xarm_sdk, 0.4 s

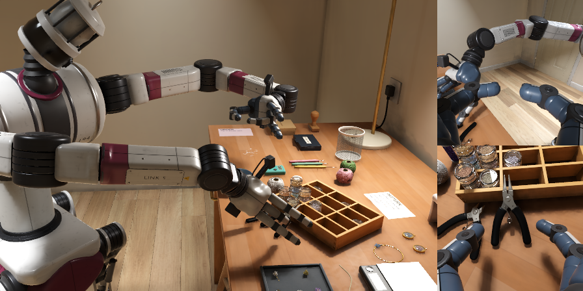R 791 251 51, 19 69 -70, 96 -26 0, 65, tips 0 -42 145, 23 102 129, 0 40 147, -23 102 129. L 629 336 219, 8 -100 0, -100 -8 0, 21, tips 0 20 129, 23 -102 129, 0 -19 131, -23 -103 129. Camera 1234 -459 576, -60 70 -39, 76 66 0
right.set_servo_cartesian([791.0, 251.5, 51.1, 179.8, -45.9, 74.8])
right.set_gripper_position(438)
right.move_thumb(0.0, -42.2, 145.2)
right.move_index(23.0, 102.4, 129.1)
right.move_middle(0.0, 40.5, 147.0)
right.move_ring(-23.0, 102.4, 129.1)
left.set_servo_cartesian([628.7, 335.6, 219.1, -117.0, -90.0, -148.2])
left.set_gripper_position(141)
left.move_thumb(0.0, 20.0, 128.8)
left.move_index(23.0, -102.4, 128.9)
left.move_middle(0.0, -18.7, 130.9)
left.move_ring(-23.0, -102.5, 129.2)

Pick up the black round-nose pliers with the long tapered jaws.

right.set_servo_cartesian([793.7, 262.9, 31.0, 179.9, -46.5, 74.5])
right.move_thumb(0.0, -42.9, 144.9)
right.move_index(23.0, 103.0, 129.1)
right.move_middle(0.0, 40.9, 146.8)
right.move_ring(-23.0, 103.0, 129.0)
left.set_servo_cartesian([628.6, 335.7, 219.1, -69.7, -89.9, -195.5])
left.set_gripper_position(145)
left.move_thumb(0.0, 19.9, 128.9)
left.move_index(23.0, -102.1, 129.4)
left.move_middle(0.0, -18.8, 130.9)
left.move_ring(-23.0, -102.9, 129.1)
